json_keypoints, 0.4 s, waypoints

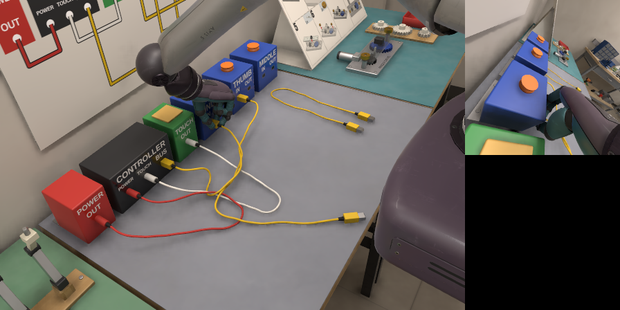R 620 -76 848, 1 -5 -100, -13 -99 5, 8, tips 14 35 123, 24 58 126, 5 59 125, -10 43 56, -22 42 51. Base. Camera 43 451 1394, 55 -54 -64, -75 -66 -8
{"arm": {"points": [618.5, -69.5, 968.2, 622.1, -61.6, 847.7, 618.4, -89.8, 849.1], "thumb": [13.6, 35.2, 123.5], "index": [24.1, 58.1, 125.6], "middle": [5.1, 59.1, 125.3], "ring": [-10.1, 42.8, 55.8], "little": [-21.8, 41.8, 50.7]}, "base": [0.0, 0.0, 0.000]}

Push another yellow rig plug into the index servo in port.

{"arm": {"points": [628.9, -64.8, 969.6, 632.8, -60.4, 849.3, 630.5, -80.2, 850.2], "thumb": [16.3, 49.4, 118.4], "index": [22.1, 49.2, 121.7], "middle": [5.8, 51.9, 122.1], "ring": [-10.6, 42.3, 56.2], "little": [-21.1, 41.0, 51.3]}, "base": [0.2, 0.1, 0.000]}
